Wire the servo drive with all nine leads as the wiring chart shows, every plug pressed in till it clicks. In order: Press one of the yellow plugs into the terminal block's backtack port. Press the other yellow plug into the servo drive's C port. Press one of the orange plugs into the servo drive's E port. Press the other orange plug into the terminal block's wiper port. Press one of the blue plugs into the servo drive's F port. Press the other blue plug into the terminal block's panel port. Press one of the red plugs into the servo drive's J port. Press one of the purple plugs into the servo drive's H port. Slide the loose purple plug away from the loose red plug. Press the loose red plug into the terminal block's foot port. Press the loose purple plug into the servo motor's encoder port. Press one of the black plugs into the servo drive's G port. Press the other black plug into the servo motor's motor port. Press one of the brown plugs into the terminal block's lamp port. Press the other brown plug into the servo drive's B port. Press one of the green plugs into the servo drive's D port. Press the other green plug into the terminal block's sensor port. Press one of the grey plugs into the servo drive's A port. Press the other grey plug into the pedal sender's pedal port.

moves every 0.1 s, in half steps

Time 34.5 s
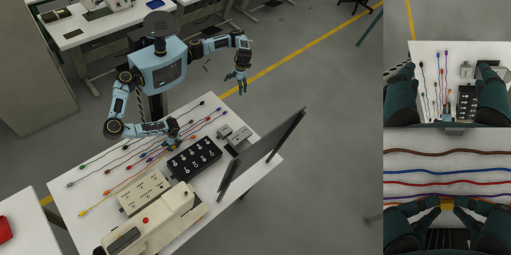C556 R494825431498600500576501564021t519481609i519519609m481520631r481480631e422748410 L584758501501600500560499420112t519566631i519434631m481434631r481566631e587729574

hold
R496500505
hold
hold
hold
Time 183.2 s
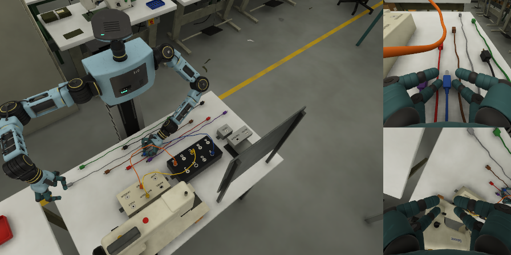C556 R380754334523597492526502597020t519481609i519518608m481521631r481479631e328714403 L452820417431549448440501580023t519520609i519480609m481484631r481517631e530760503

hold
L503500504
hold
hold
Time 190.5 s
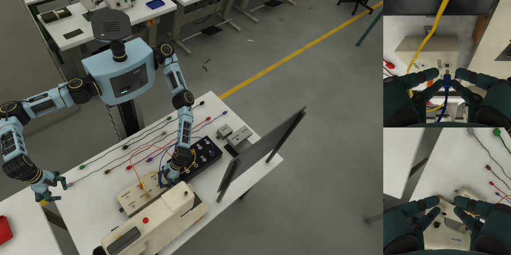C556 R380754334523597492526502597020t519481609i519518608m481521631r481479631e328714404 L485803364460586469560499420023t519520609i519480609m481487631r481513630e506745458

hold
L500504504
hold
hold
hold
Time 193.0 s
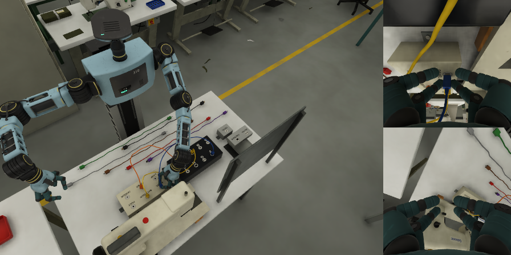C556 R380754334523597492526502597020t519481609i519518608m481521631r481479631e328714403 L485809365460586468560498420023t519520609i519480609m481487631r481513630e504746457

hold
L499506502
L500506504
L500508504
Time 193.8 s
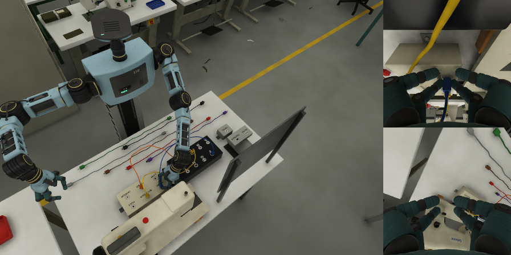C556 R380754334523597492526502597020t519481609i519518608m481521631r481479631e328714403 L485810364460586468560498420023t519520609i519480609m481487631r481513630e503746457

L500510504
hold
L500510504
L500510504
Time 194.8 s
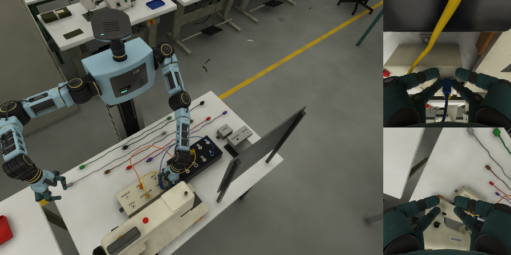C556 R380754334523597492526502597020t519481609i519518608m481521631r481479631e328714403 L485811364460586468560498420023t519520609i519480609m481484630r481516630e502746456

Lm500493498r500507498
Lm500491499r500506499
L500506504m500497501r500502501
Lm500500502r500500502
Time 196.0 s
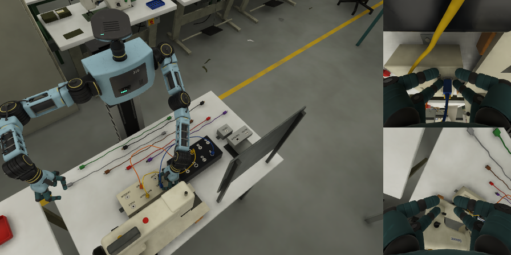C556 R379754334523597492526502597020t519481609i519518608m481521631r481479631e328714403 L485811365461586469560499420023t519519608i519480608m481486630r481519630e502746456

L501496503m500489501
L502488501m500489501r500503501
L502480501497500501500m500488501
L503472499m500495500r500501500
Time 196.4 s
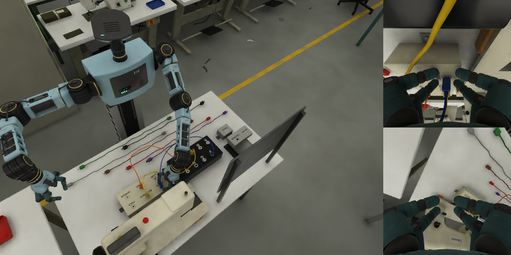C556 R380755334523597492526502597020t519481609i519518608m481521631r481479631e328714403 L485810364461586468561498420024t519520609i519480609m481474631r481521631e503746457

L500468500496500503500m500502500
L497502505500500500500m500505500r500500501
Lm500505500r500500501
hold
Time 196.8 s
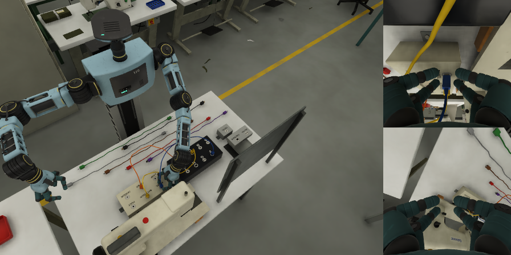C556 R380754334523597492526502597020t519481609i519518608m481521631r481479631e328714404 L485809364461586468561499420024t519520609i519480609m481478631r481521631e503746457

hold
hold
L500490504
L499482506497500501500
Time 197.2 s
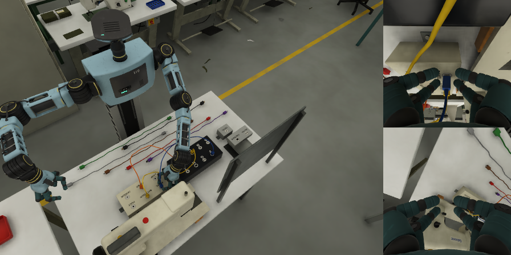C556 R380754334523597492526502597020t519481609i519518608m481521631r481479631e328714404 L485809364461586468561498421024t519520609i519480609m481479631r481521631e503746457

L499476506
L499476506
L502474505499500502500
L503476504498500504500
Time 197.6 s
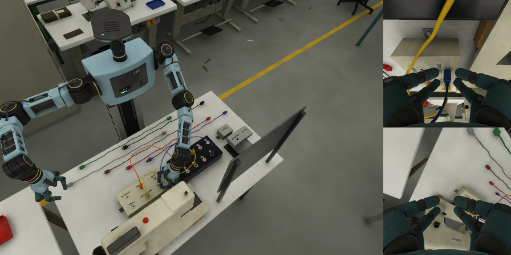C556 R380754334523597492526502597020t519481609i519518608m481521631r481479631e328714404 L485805365460586467561498421024t519520609i519480609m481479631r481521631e506747458

L501482503
L501490503
hold
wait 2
L500498504m500508501r500492501
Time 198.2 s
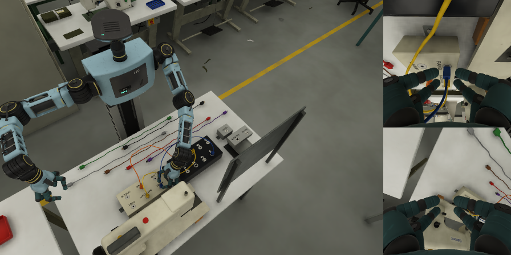C556 R380754334523597492526502597020t519481609i519518608m481521631r481479631e328714404 L485803364459585467561498421024t519520609i519480609m481479631r481521631e507746459

hold
Lm500509501r500491500
Lm500508499r500492499
Lm500506499
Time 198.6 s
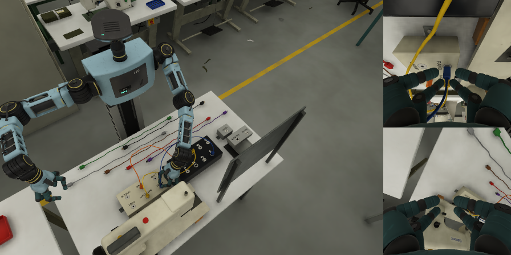C556 R380754334523597492526502597020t519481609i519518608m481521631r481479631e328714404 L485803364459585467561498421024t519520609i519480609m481488632r481511632e507746459

hold
Lm500505499
Lm500507498r500497499
Lm500508498r500495499
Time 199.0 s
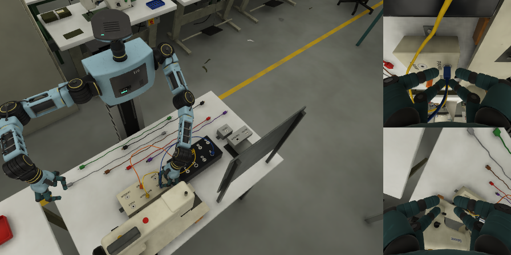C556 R380754334523597492526502597020t519481609i519518608m481521631r481479631e328714404 L485803364459585467561498421024t519520609i519480609m481490632r481510632e507747459

Lm500509497r500494498
Lm500510496r500492497
Lm500510495r500491496
Lm500511494r500489495
hold
L498502504
L498506504
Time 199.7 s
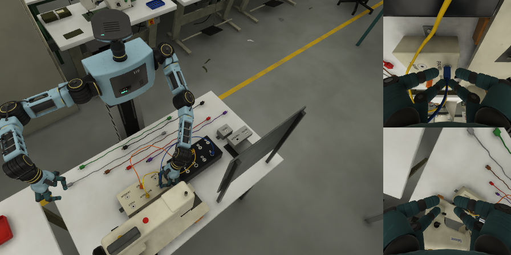C556 R380754334523597492526502597020t519481609i519518608m481521631r481479631e328714404 L485804364459585467561498421024t519520609i519480609m481491631r481509631e507747459

L498512504
L499516502m500501500r500499500
Lm500502500r500498500
L501512503m500503500
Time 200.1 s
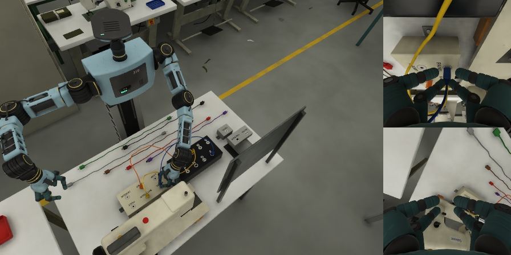C556 R380754334523597492526502597020t519481609i519518608m481521631r481479631e328714404 L485805364459585467561498421024t519520609i519480609m481490632r481509631e506746458

Lm500506499r500496499
L500508504m500507498r500495499
L500510504m500508498r500494499
L500512504
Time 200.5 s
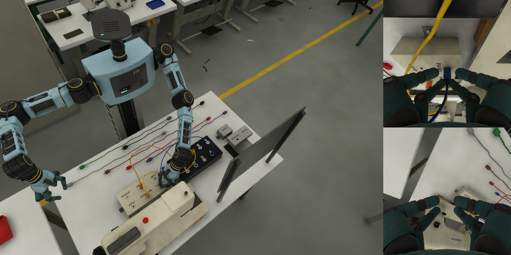C556 R380754334523597492526502597020t519481609i519518608m481521631r481479631e328714403 L485805364459585466561498421024t519520609i519480609m481491632r481510632e506747458

hold
hold
L500512504
hold
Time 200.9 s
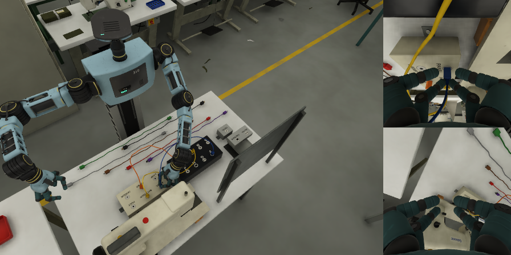C556 R380754334523597492526502597020t519481609i519518608m481521631r481479631e328714403 L485805364459585466561498420024t519520609i519480609m481491632r481510632e506747458

hold
L502512505m500502498r500497498
L503514504m500502497r500496497
Lr500495496
L502512505m500504497r500493496
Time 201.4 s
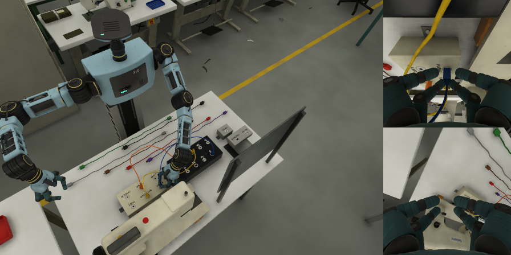C556 R379754334523597492526502597020t519481609i519518608m481521631r481479631e328714403 L485806364458584466561498420024t519520609i519480609m481490631r481509631e505747458

Lm500506498r500492497
Lm500508499r500491499
hold
hold
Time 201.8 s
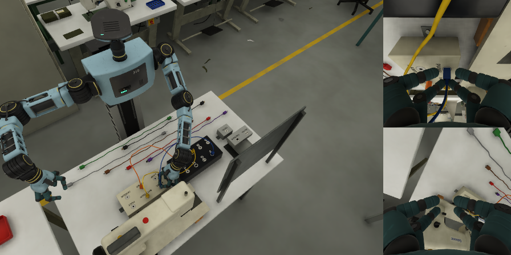C556 R380754334523597492526502597020t519481609i519518608m481521631r481479631e328714403 L485806364458584466561498421024t519520609i519480609m481490631r481509631e505747458

hold
L501502503501500498500
L502504505
L502504505
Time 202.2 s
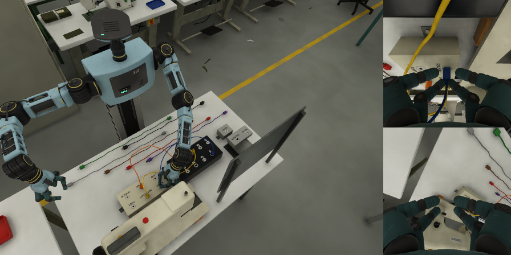C556 R380754334523597492526502597020t519481609i519518608m481521631r481479631e328714403 L485805364459584466561498421024t519520609i519480609m481490632r481508632e506747458

L502500505
L502498505
L502496505503500499500
hold
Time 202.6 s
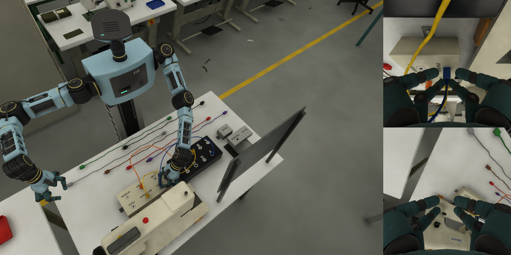C556 R380754334523597492526502597020t519481609i519518608m481521631r481479631e328714403 L485805364459585467561498421024t519520609i519480609m481490632r481509632e506747458

Lm500504498r500499498
Lm500505497r500499497
Lm500507496
Lm500509496r500496497
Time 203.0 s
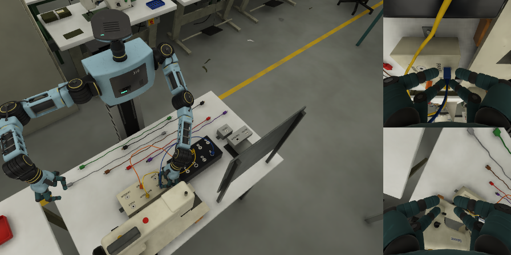C556 R380754334523597492526502597020t519481609i519518608m481521631r481479631e328714404 L485805364459585467561498420024t519520609i519480609m481491631r481510631e506747458

Lm500510496r500494497
Lm500493499r500507499
hold
Lr500507498
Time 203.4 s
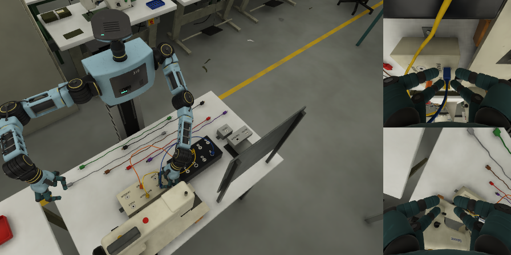C556 R380754334523597492526502597020t519481609i519518608m481521631r481479631e328714404 L485805364459585467561498421024t519520609i519480609m481487630r481514630e506746458

Lm500490500r500509500
L498498504m500493501r500505501
Lr500503502
hold
hold
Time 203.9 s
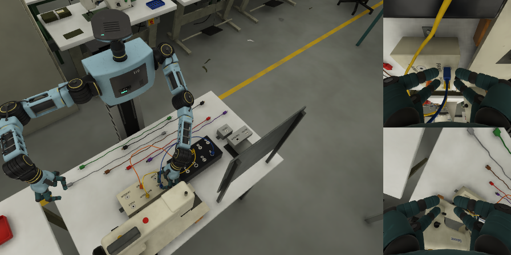C556 R380754334523597492526502597020t519481609i519518608m481521631r481479631e328714404 L485805364459585467561498421024t519520609i519480609m481479631r481521631e506746458

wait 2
Le504492497
Le513480495
Le519466493
Le520458490
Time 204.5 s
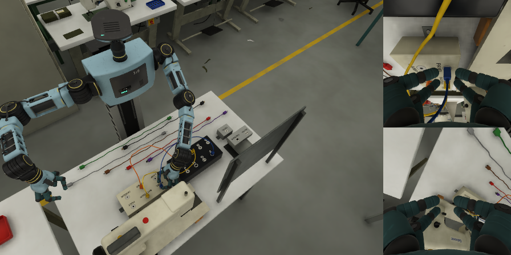C556 R380754334523597492526502597020t519481609i519518608m481521631r481479631e328714404 L485805364459585467561498420024t519520609i519480609m481479631r481521631e508744458

Le515454487
Le511454485
Le505454485
Le500454485
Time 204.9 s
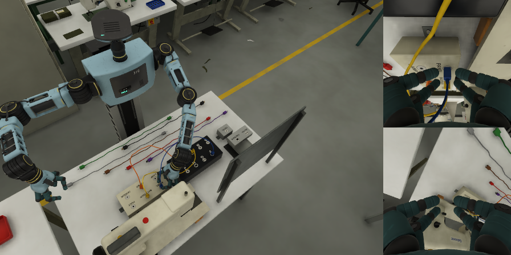C556 R380754334523597492526502597020t519481609i519518608m481521631r481479631e328714404 L485805364459585467561498420024t519520609i519480609m481479631r481521631e511737456

Le495456482
L506492507
L512480512
L521464521
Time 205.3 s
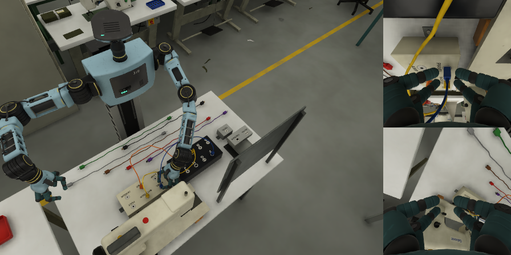C556 R380754334523597492526502597020t519481609i519518608m481521631r481479631e328715404 L485804365459585467561498421024t519520609i519480609m481479631r481521631e512730455

L531446528500500500500e546450519
L537430535502496501500
L536416541510490507500
L532410546516482512500
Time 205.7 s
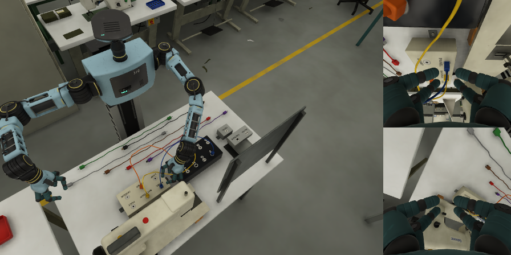C556 R380754334523597492526502597020t519481609i519518608m481521631r481479631e328714404 L491794369460585467563499422024t519520609i519480609m481479631r481521631e521720459

L524408549523476517500
L511416547526472521500
L500434542527470522500
L488454534527468522500
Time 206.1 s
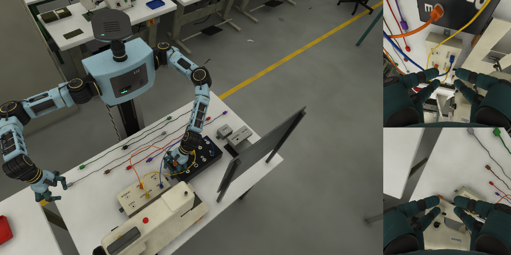C556 R380754334523597492526502597020t519481609i519518608m481521631r481479631e328714404 L494781376456585471573516434024t519520609i519480609m481479631r481521631e528711465

L481470531527468522500
L476478528527468522500
L472482527527468522500
L470484526527468522500
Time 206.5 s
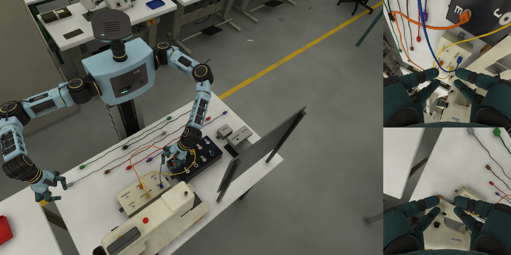C556 R380754334523597492526502597020t519481609i519518608m481521631r481479631e328714404 L490776381451584475581534453024t519520609i519480609m481479631r481521631e530708467

L466486526527468522500
L463488527527470522500
L463488527526470521500
L460488528526468521500
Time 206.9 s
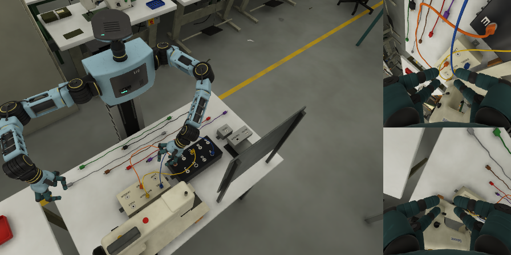C556 R380754334523597492526502597020t519481609i519518608m481521631r481479631e328714404 L484774385445581479583550474024t519520609i519480609m481479631r481521631e530706468

L460488528526468521500
L460490528527468522500
L461492526527468522500
L462492524527468522500
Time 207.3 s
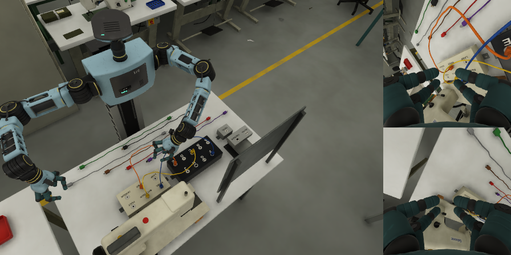C556 R380754334523597492526502597020t519481609i519518608m481521631r481479631e328714404 L477773389440577480579561498024t519520609i519480609m481479631r481521631e531704470

L463492522526470521500
L464492521526470521500
L465492519526468521500
L465494519527468522500
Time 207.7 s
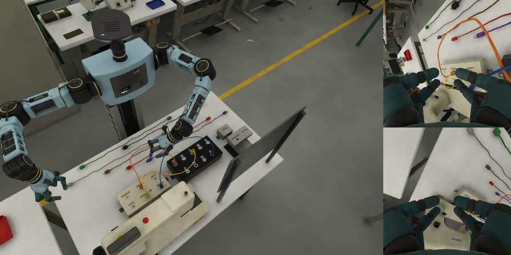C556 R380754334523597492526502597020t519481609i519518608m481521631r481479631e328714404 L471771392435573480570568522024t519520609i519480609m481479631r481521631e532703471

L465494519527468522500
L467496518526468521500
L466496517526468521500
L466498515526468521500
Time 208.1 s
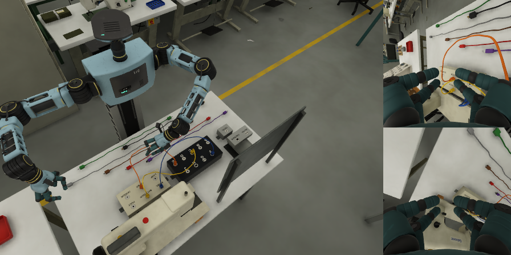C556 R380754334523597492526502597020t519481609i519518608m481521631r481479631e328714404 L465771395430568478555571545024t519520609i519480609m481479631r481521631e532702471

L465500513526468521500
L465502513526468521500
L465504513526468521500
L465504513526468521500
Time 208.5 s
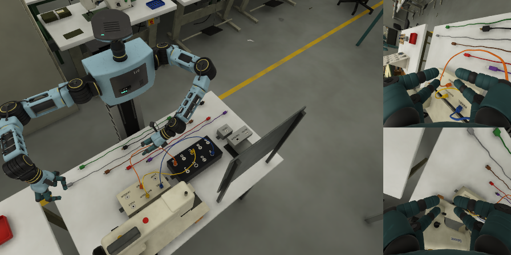C556 R380754334523597492526502597020t519481609i519518608m481521631r481479631e328714404 L459771396427563474536568564024t519520609i519480609m481479631r481521631e532702471

L464504512526470521500
L464506510526468521500
L464508510526468521500
L465510508526468521500
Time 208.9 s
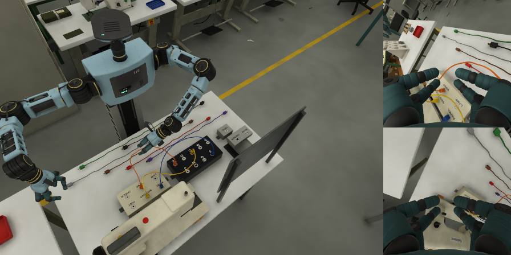C556 R380754334523597492526502597020t519481609i519518608m481521631r481479631e328714404 L453772397425559470516560578024t519520609i519480609m481479631r481521631e531702470

L466512506526468521500
L466512506526468521500
L467514504526468521500
L467514504526468521500
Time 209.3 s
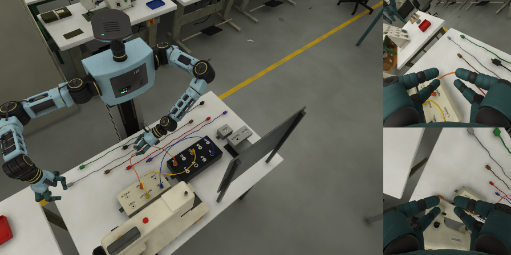C556 R380754334523597492526502597020t519481609i519518608m481521631r481479631e328714404 L447774398424555465494548588024t519520609i519480609m481479631r481521631e530704468

L467516504526468521500
L467520504526468521500
L468526503526468521500
L466536502526468521500
